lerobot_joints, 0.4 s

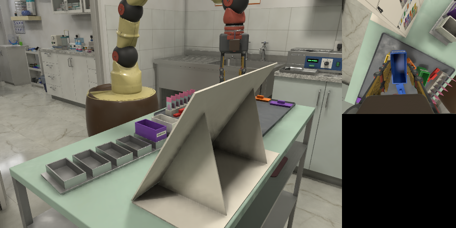R joints 28 17 21 79 2 63 52, 594 -289 1027, 3 2 -100, -99 -16 -4, 45. Torso joints 156. Base. Camera 654 -1190 1226, -28 90 -32, 95 30 0
{"j1.pos": 28.2, "j2.pos": 16.6, "j3.pos": 20.9, "j4.pos": 78.6, "j5.pos": 2.5, "j6.pos": 62.6, "j7.pos": 51.6, "grip.pos": 34, "t1.pos": 155.5, "forward.pos": 0.0, "left.pos": 0.0, "turn_left.pos": 0.0}

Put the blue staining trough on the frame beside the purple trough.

{"j1.pos": 37.6, "j2.pos": 13.8, "j3.pos": 22.0, "j4.pos": 81.6, "j5.pos": 3.2, "j6.pos": 61.7, "j7.pos": 26.4, "grip.pos": 27, "t1.pos": 155.6, "forward.pos": 0.0, "left.pos": 0.0, "turn_left.pos": 0.0}
